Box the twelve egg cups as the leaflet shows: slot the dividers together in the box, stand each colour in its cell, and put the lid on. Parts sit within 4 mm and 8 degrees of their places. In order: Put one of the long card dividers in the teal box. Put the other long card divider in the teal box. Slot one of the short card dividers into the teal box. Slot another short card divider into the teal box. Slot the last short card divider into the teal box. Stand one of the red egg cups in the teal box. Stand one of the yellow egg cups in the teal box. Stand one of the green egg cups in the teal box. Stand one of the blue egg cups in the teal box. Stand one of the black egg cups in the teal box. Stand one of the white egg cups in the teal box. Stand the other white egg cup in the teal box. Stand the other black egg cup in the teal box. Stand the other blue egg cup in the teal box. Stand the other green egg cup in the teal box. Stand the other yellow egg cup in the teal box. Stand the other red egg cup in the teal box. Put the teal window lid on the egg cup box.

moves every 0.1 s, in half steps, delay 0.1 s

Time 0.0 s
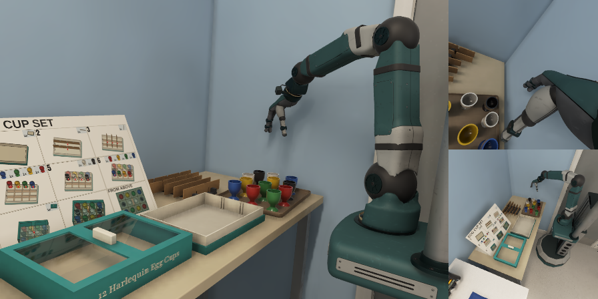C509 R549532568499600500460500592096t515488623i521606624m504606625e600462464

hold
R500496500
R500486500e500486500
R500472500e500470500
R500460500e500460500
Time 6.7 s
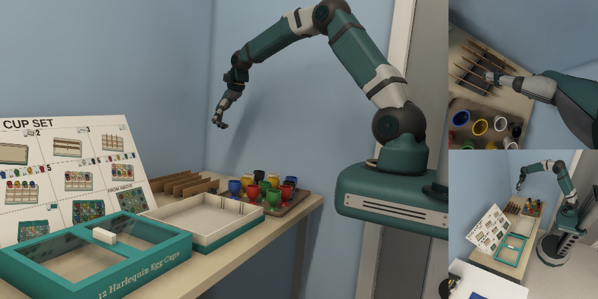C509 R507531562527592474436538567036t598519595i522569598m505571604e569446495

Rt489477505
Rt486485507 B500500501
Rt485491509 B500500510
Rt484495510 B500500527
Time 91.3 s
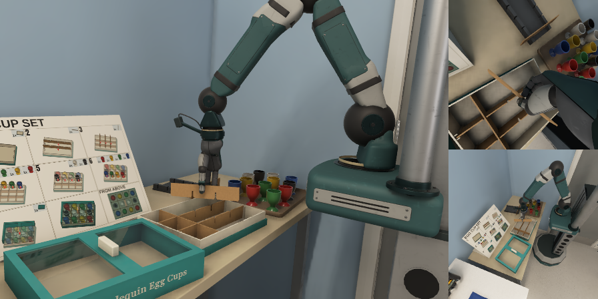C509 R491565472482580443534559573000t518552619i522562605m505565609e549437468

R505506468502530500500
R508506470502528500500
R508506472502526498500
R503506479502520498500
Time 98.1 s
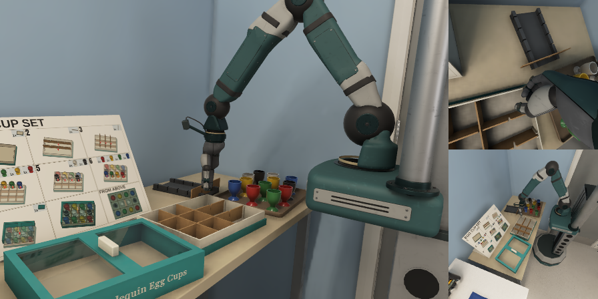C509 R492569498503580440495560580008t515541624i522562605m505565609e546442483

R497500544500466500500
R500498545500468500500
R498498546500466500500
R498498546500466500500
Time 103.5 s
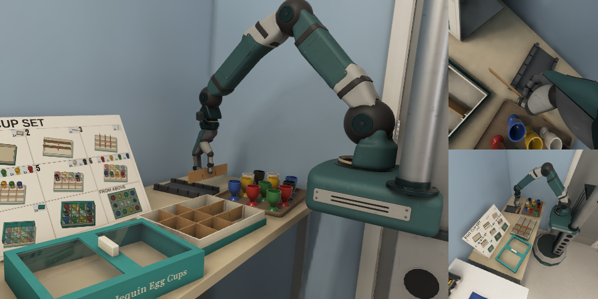C509 R495563525547580462438561550000t518553618i522564605m506566609e545447494

R508480435500534498500
R512480434500532498500
R511482432500532498500
R510484434500536498500
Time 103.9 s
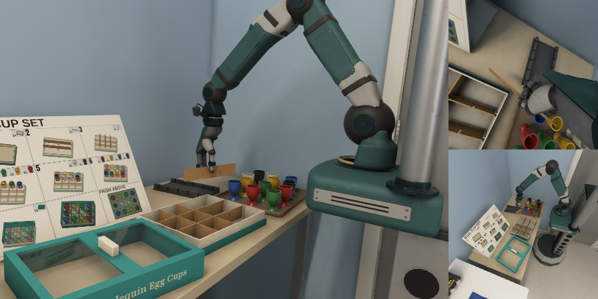C509 R497558509535579450455561565000t518553618i522564605m506566609e552439483

R511490446500538498500
R511498459500538498500
R510506469500536498500
R508508474499536496500
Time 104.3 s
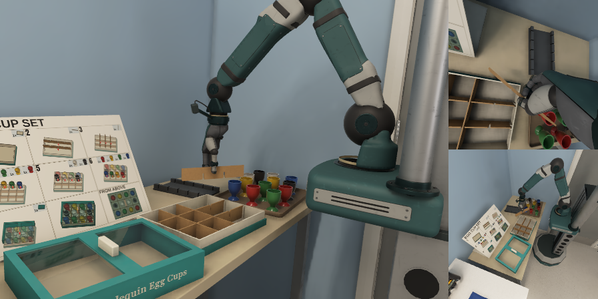C509 R498557497521579442476561575000t518553618i522564605m506566609e555436478

R507510476499536496500
R507512476500534498500
R505510478502534500500
R505510478502534498500
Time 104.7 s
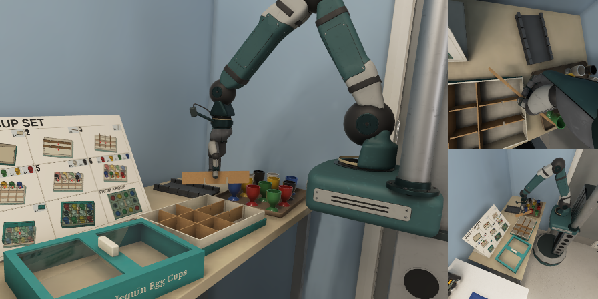C509 R499559493508579439495562579000t518553618i522564605m506566609e556436477

R505510478502532498500
R507510478502532498500
R507510476502532498500
R507512476502532498500
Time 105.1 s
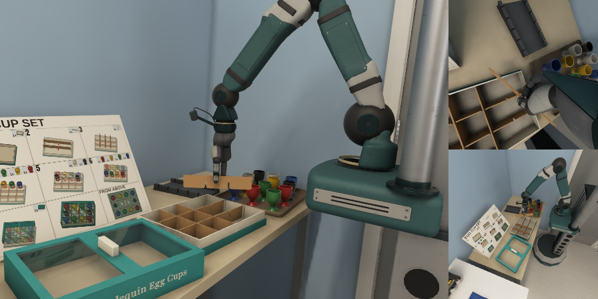C509 R500561488494579439515561578000t518553618i522564605m506566609e556435475

R505512476502532500500
R505512474502532500500
R505510474502532498500
R503510477502530498500
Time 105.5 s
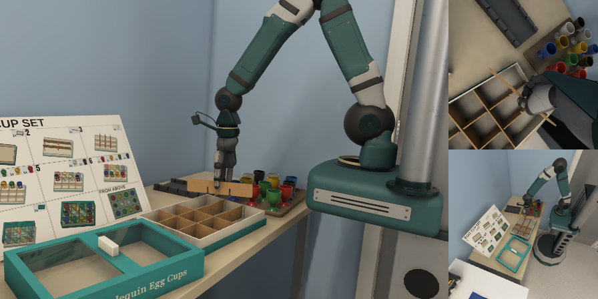C509 R501564482479580444537560572000t519553618i522564605m506566609e556435472

R503510479502528498500
R505510478502526498500
R504508483502520500500
R502504489500512500500
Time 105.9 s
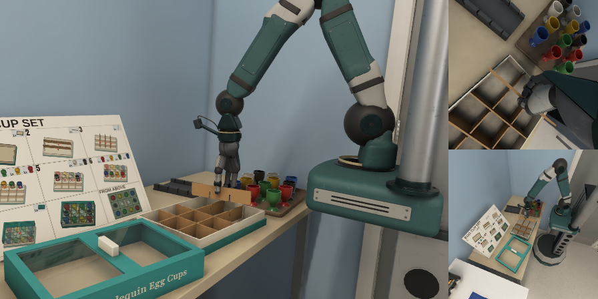C509 R501566478470581450550558564000t519553618i522564605m506566609e555435470

R502500498500506500500
hold
R500500500
hold
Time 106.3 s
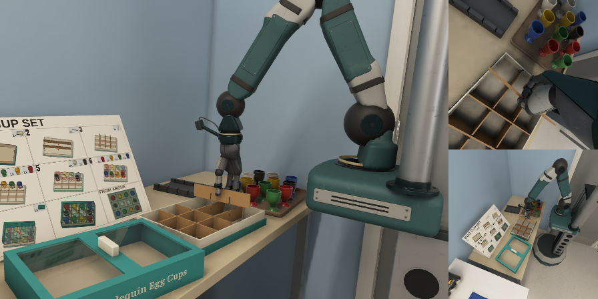C509 R501566476467581452554558561000t519553618i522564605m506566609e555435470

hold
R502504502500498500500
R502506502500496500500
R502508502500496502500
R502508502500496502500
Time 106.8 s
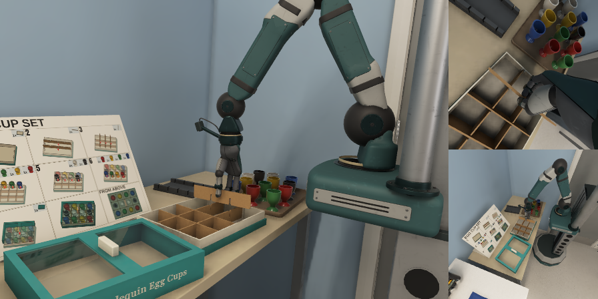C509 R501567477468581451553558562000t519553618i522564605m506566609e555435470

R502512500
R500516500500498500500
R500514500
R498508502
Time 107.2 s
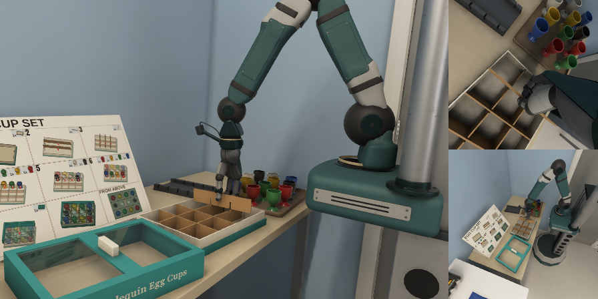C509 R502570477468581451551558563000t519553618i522564605m506566609e552436470

R498504502
R497502503
R497502503
R498504502
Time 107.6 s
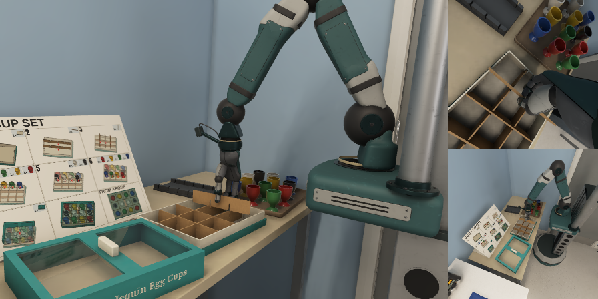C509 R501571477468581451551558563000t519553618i522564605m506566609e552436471

R498508500500500502500
R500512500501500504500
R503516497501500506500
R505516497501500506500
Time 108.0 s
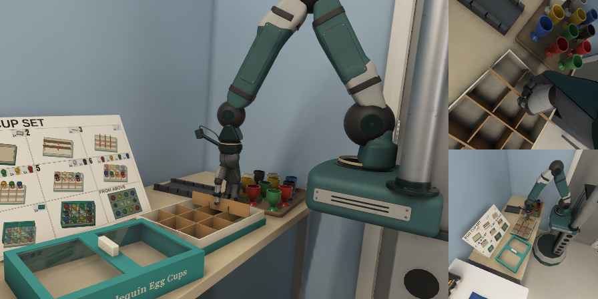C509 R501574477466581451549559564000t519553618i522564605m506566609e550437471

R503516497501500506500
R503514497501500506500
R502508498
hold
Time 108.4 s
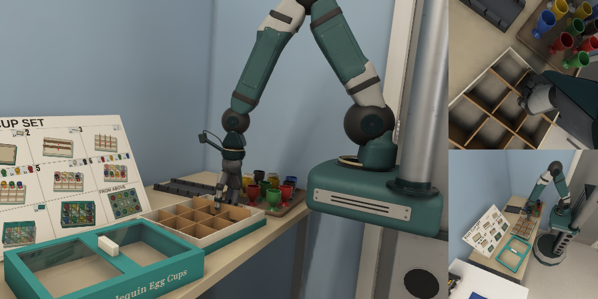C509 R502576477463580452547560564000t519553618i522564605m506566608e549438471

R500500500
hold
R500502500
R500508500
R500516502
R500516502
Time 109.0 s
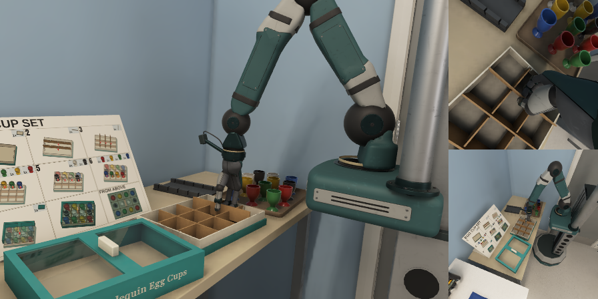C509 R502577476463580452547560564000t519553618i522564605m506566609e548439472

R500512500
hold
R500502500
hold
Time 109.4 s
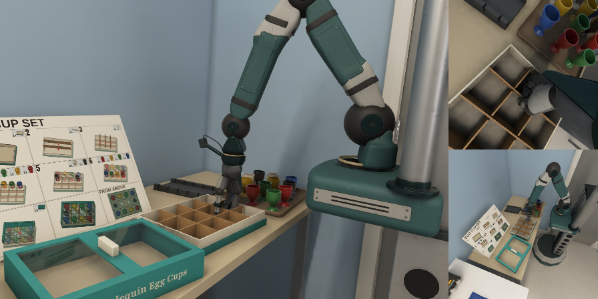C509 R501580477463580452547560564000t519553618i522564605m506566608e546440472

hold
Rt497488505i500499500m500499500
Rt496487505m500499500
Rt496487505i500501500m500501500
Rt499494502i500501500m500501500
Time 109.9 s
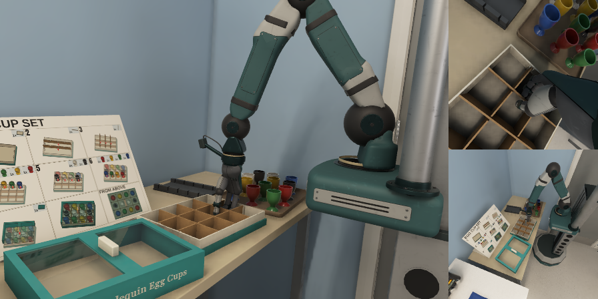C509 R501580477463580452547560564005t516544623i522563605m506565608e545440472

Rt501501500
hold
Rt500502500
hold
Rt499499500
hold
Rt500499500
hold
R500498500
R500490500
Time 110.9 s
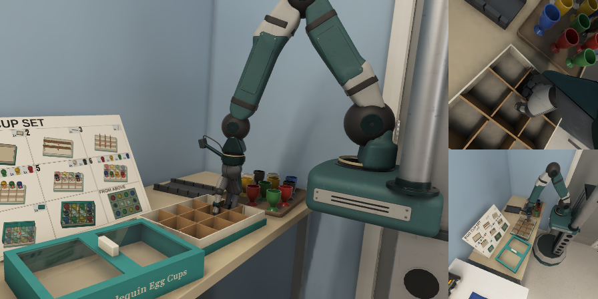C509 R501580477463580452547560564009t515541623i522564605m506566608e545440472

R500480498
R502464500
R500452502
R494456499500492502500
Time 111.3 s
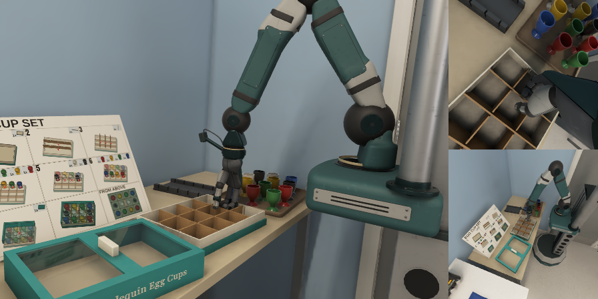C509 R502573477463580452547560564009t516541623i522564605m506566608e552436471

R484468493501484504500
R473480490502474508500
R466488485504466509500
R464492484504464509500
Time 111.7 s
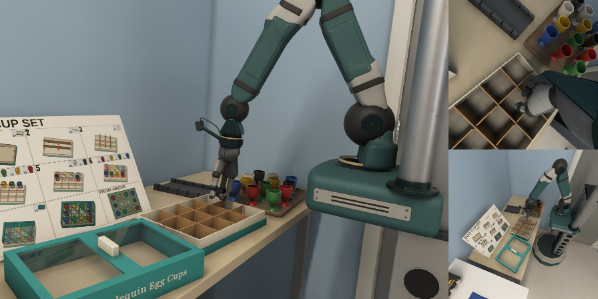C509 R497567474468579447532561572009t516541623i522564605m506566608e555435469

R462494484504464509500
R461494482504464509500
R463492482506464509500
R463490482506464509500
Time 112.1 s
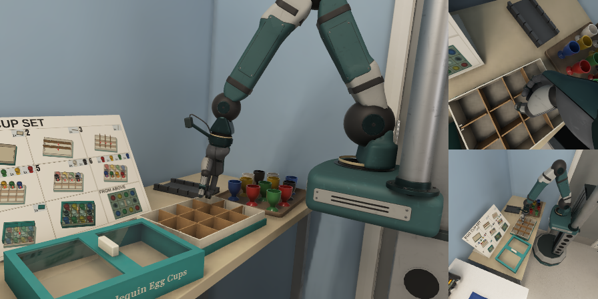C509 R489566471478579443507560580009t515541623i522564605m506566608e552436468

R465488481507464511500
R465490481507464511500
R465492481508464510500
R463492482508464508500
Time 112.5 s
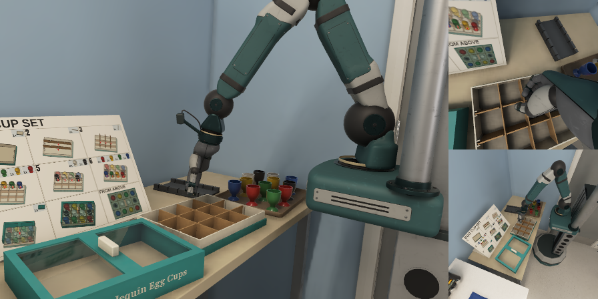C509 R482564467487581442484556581009t516541623i522564605m506566608e551436467

R463490480508464508500
R463488480508464510500
R463488480508464510500
R462490478510466510500
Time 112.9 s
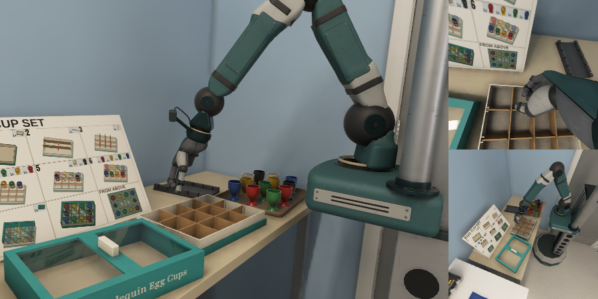C509 R474562463498584446455548576009t515541623i522564605m506566608e548438465

R462490478510466510500
R462492478510466510500
R464492477510466510500
R464492477510466510500
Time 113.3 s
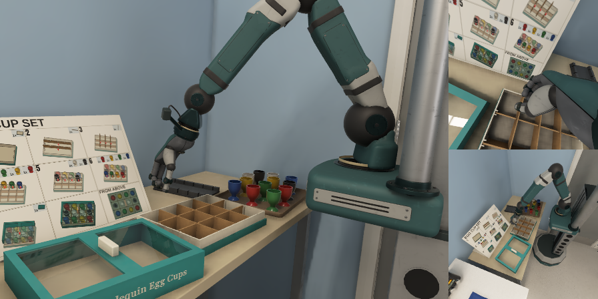C509 R466560459505588454434538565009t516541623i522564605m506566608e545439463

R465490479512466510500
R465490479512466510500
R465490479513466511500
R464492477513466511500
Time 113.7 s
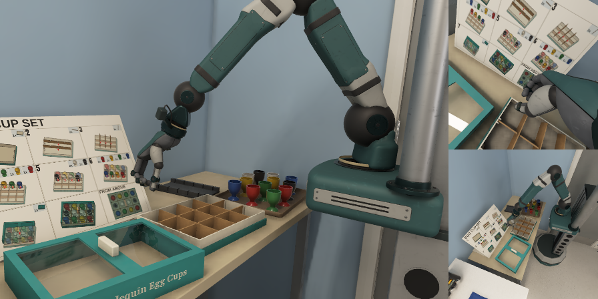C509 R458558455510593464417527548009t515541623i522564605m506566608e543441462

R466492477513468511500
R469492478513468511500
R469494478515468511500
R467492479515468511500
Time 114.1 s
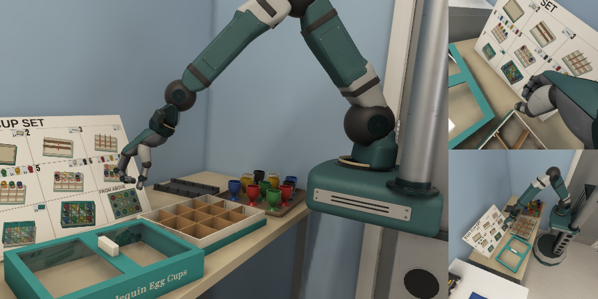C509 R452557451510596475407517531009t515541623i522564605m506566608e541442460

R465490481515468511500
R465490481517470511500
R467490479515470511500
R468490476515470511500
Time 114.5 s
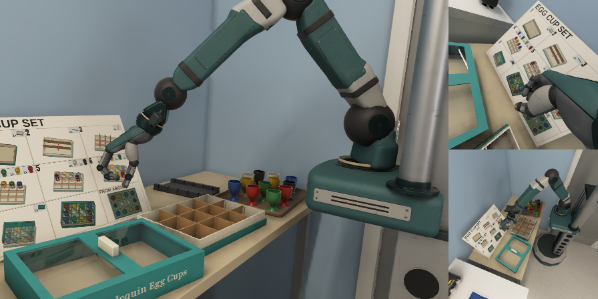C509 R444555447506599490400506507009t515541623i522564605m506566608e537445458

R472492477515472511500
R478494482510480508500
R485496489507488505500
R492498493503494503500
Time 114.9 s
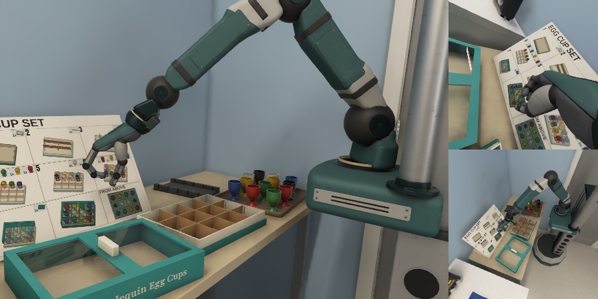C509 R438554444501600500400501492009t515541623i522564605m506566608e536446456

hold
R502500500
hold
hold
B497500495
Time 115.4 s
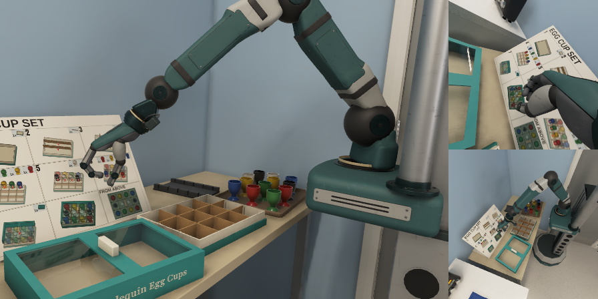C509 R438554443500600500400500491009t515541623i522564605m506566608e536446456

B492500485
B486500475
R502498502 B480501465
B475501457
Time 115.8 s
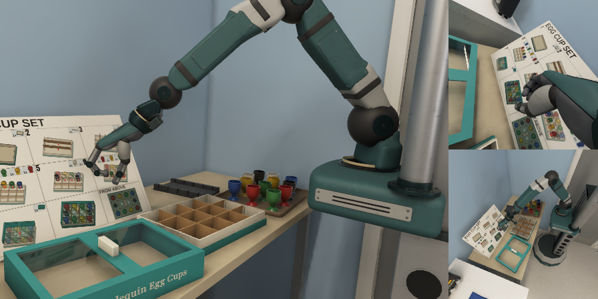C509 R441554449500600500400500495009t516541623i522564605m506566608e538446458

R500500502 B470501450
R500500502 B466502442
B463502433
R502498502500500500500 B460502429
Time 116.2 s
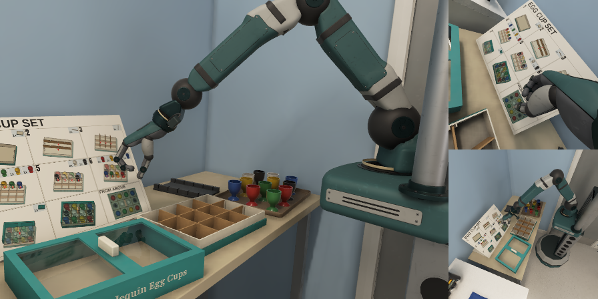C509 R454554470500600500401500514009t516541623i522564605m506566608e554446461

B458503424
B456503419
R500500502 B456503420
B457503421
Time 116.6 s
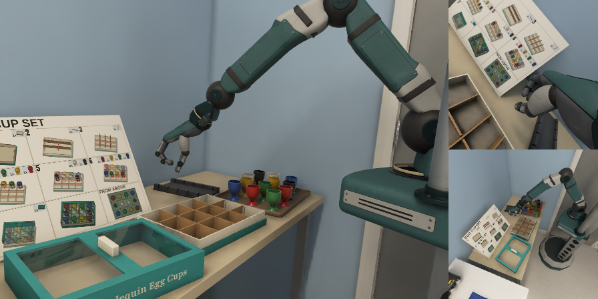C509 R474553490500600500406500533009t516541623i522564605m506566608e567446461

B457503422
B459503427
B462503431
B466503437
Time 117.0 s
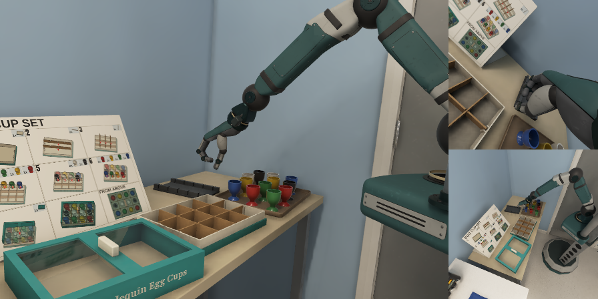C509 R500554507500600500416500554009t516541623i522564605m506566608e585446457

B470502445
R500500500 B474502455
B479501463
R498500500 B485501472
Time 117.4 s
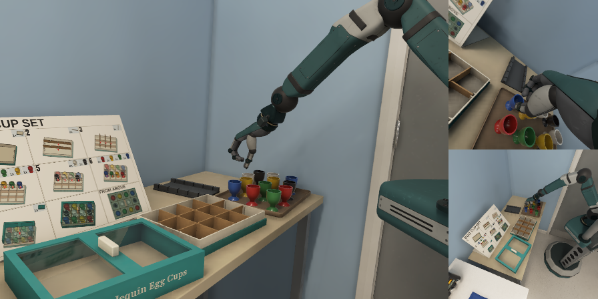C509 R524554516500600500428500569009t516541623i522564605m506566608e598446451

B491501482
R498502500
hold
R500500500
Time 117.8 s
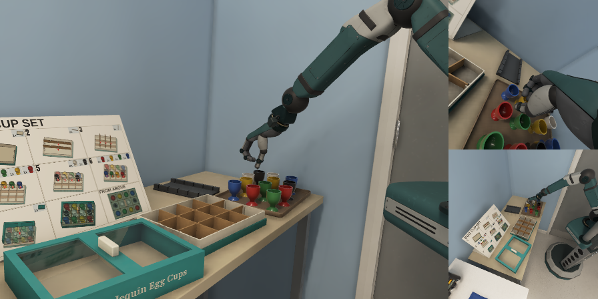C509 R528554517500600500430500572009t516541623i522564605m506566608e600446450

hold
hold
hold
hold
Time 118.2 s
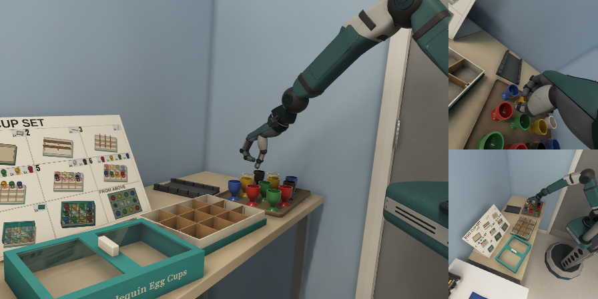C509 R529554518500600500430500572009t516541623i522564605m506566608e600446450

hold
hold
R496526501
R492548502
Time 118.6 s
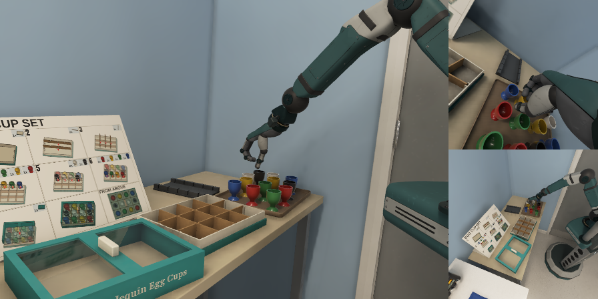C509 R529554518500600500430500572009t516541623i522564605m506566608e600446450

R494536501500500500500
R498512500
hold
hold
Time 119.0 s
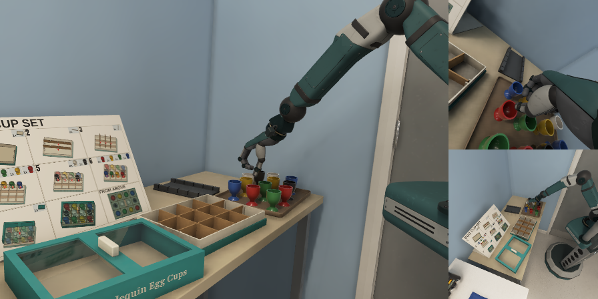C509 R528560518500600500430500572009t516541623i522564605m506566608e597450453

hold
Rt500494502i500504507m500497498
Rt499478504i498516518m499491492
Rt499460502i495532519m500484481
